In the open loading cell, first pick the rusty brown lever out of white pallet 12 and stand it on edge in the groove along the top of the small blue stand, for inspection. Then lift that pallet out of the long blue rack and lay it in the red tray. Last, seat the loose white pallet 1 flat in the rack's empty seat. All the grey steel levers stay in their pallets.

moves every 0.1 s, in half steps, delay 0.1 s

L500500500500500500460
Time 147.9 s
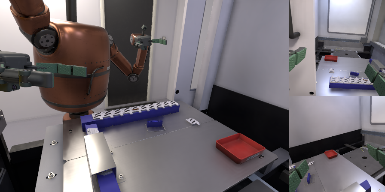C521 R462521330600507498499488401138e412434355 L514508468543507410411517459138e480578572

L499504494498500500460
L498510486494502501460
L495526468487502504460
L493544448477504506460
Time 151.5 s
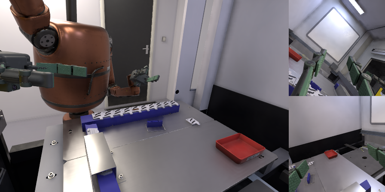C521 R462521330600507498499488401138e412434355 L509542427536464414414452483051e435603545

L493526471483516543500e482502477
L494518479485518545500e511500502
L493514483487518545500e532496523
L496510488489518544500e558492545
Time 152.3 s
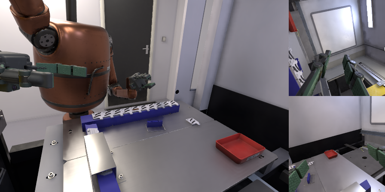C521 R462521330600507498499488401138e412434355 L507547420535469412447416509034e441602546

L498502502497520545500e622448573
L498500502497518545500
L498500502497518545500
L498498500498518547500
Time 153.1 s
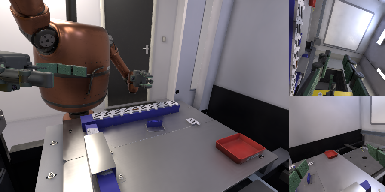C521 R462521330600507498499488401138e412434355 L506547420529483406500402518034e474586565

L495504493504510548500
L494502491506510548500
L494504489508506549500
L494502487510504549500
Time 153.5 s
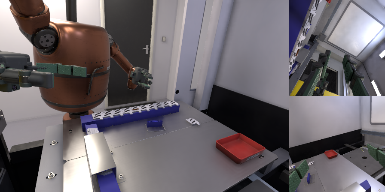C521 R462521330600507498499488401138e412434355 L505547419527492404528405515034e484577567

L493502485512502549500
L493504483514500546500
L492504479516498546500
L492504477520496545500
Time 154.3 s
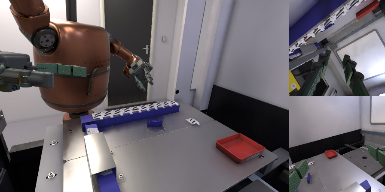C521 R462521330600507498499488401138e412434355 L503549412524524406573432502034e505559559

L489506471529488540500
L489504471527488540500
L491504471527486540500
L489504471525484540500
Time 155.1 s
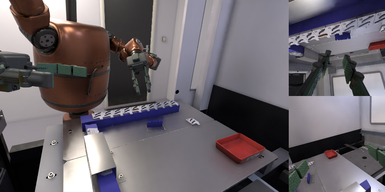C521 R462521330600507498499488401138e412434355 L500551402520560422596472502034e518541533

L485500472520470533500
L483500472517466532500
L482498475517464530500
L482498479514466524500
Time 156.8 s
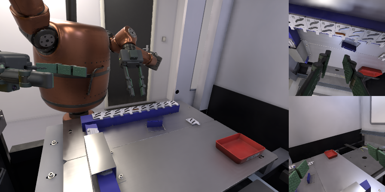C521 R462521330600507498499488401138e412434355 L494552394525574437593500537034e516539508

L491522508463498486500
L493526507461498484500e474586563
L491526508459498483500e466590566
L491530508459498483500
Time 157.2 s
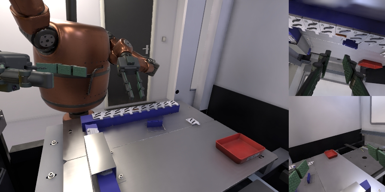C521 R462521330600507498499488401138e412434355 L493555395530559425593500538034e514548515

L491532508459498483500
L493534507465498484500
L495534505469500487500
L494528503478500489500
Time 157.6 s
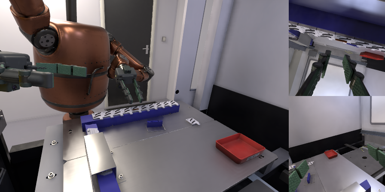C521 R462521330600507498499488401138e412434355 L492560396536538415592500539034e506564526

L496524503485500494500
hold
hold
hold
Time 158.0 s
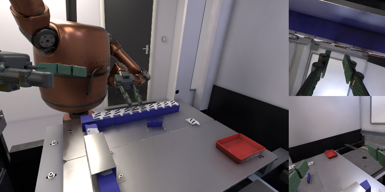C521 R462521330600507498499488401138e412434355 L491564396537530412592500539034e500572532

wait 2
L500500500
L500504500
L500508500
L500510502500502498500
L502512502
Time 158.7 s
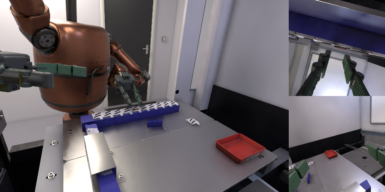C521 R462521330600507498499488401138e412434355 L492564396537530412592500539034e499572532

L502512502
L502512500
L500508500
L500506500
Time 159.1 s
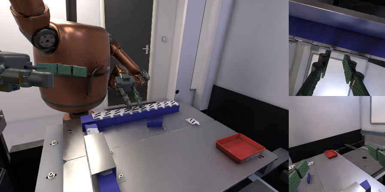C521 R462521330600507498499488401138e412434355 L492566396537529412592500538034e498573533

hold
L500504502
hold
L500504502
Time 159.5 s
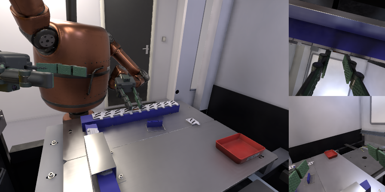C521 R462521330600507498499488401138e412434355 L492567396537529412592500538034e498574534

L500504500e504494501
L498506500e504494501
L500500500e500500500
hold
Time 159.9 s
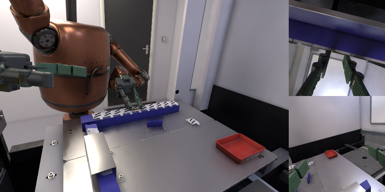C521 R462521330600507498499488401138e412434355 L492567397537529412592500538034e498573534

hold
hold
hold
hold
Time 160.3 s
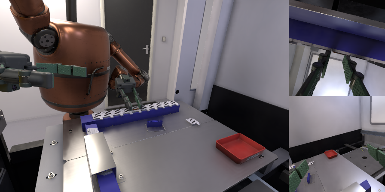C521 R462521330600507498499488401138e412434355 L492567396537529412592500538034e498574534

L500500500500500500494
hold
hold
hold
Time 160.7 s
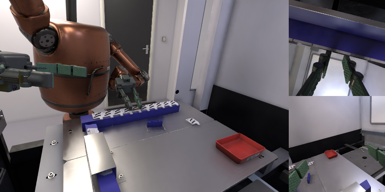C521 R462521330600507498499488401138e412434355 L492567396537529412592500538029e498574534

hold
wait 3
L498486500
L498470500502502500500
L500456500503510493500
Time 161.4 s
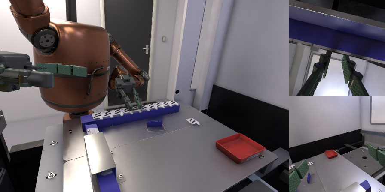C521 R462521330600507498499488401138e412434355 L492567396537529412592500538029e498574534

L504454501505518483500
L506466501508528474500
L508478501509532468500
L508488499509536466500
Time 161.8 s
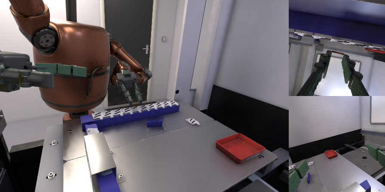C521 R462521330600507498499488401138e412434355 L492560396532529410595492531029e504566534

L508492499509536466500e551414536
L508496499509538466500
L508496501509536466500
L508498501511536466500
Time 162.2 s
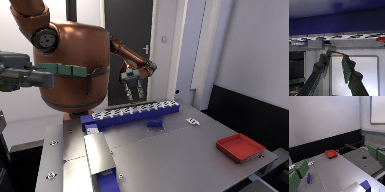C521 R462521330600507498499488401138e412434355 L493559396519529406595472510029e512553540

L508498499511536466500
L508498499511536466500
L508496499511536466500
L508496499510536464500
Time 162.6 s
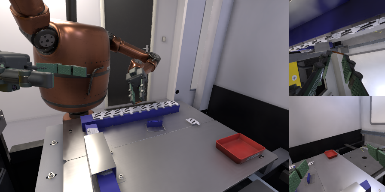C521 R462521330600507498499488401138e412434355 L495559396505531405588454490029e519539543

L506494499510534464500
L506496497510534464500
L504496497512532464500
L504496497512532462500
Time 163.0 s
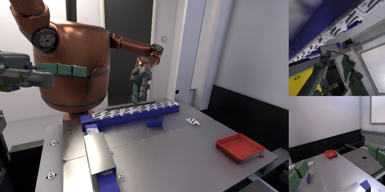C521 R462521330600507498499488401138e412434355 L496558395494536407573438471029e523523542

L504494497512532462500
L502494498512530462500
L502494498512530462500
L500496498512530462500
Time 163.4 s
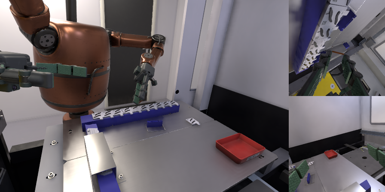C521 R462521330600507498499488401138e412434355 L496558395486544411551426455029e525506537

L502496498513530459500
L500494498513530459500
L501494496513528459500
L499496496512528462500
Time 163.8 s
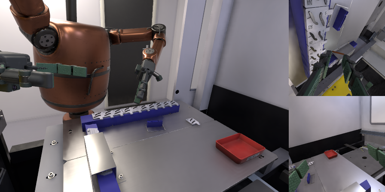C521 R462521330600507498499488401138e412434355 L496557394483553417524421444029e524489530

L501496496512530462500
L505496495512530462500
L505496495514532461500
L507498495514532463500
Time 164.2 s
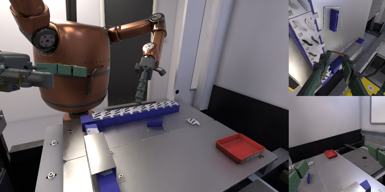C521 R462521330600507498499488401138e412434355 L497557394482562424497422437029e520475522

L509500492514532463500
L511500492514532465500
L513502492516534465500
L515500491517534467500
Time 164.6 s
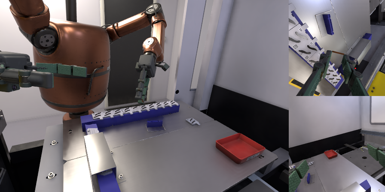C521 R462521330600507498499488401138e412434355 L498557393483571432469431435029e514464514

L517502491517536467500
L516502489517536467500
L518504489517536469500
L520504488517536469500
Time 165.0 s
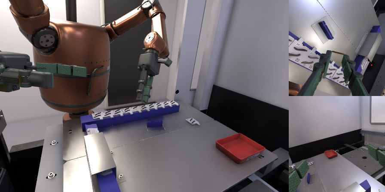C521 R462521330600507498499488401138e412434355 L501557391485581444441447439029e507456502

L522506488519536470500
L522506488519536470500
L522508488519536470500
L522508486519538470500
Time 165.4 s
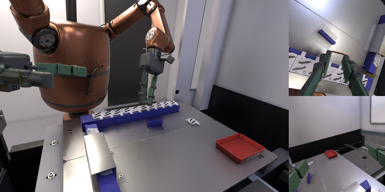C521 R462521330600507498499488401138e412434355 L504558389488588454424462447029e503455495

L522510486519538470500
L524514486519538470500
L524520488519536470500
L524534488518536473500
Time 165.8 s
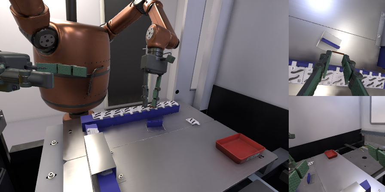C521 R462521330600507498499488401138e412434355 L508560387495594466409481463029e498455485

L520544488518532475500
L515538491513524482500
L508522497506512489500
hold
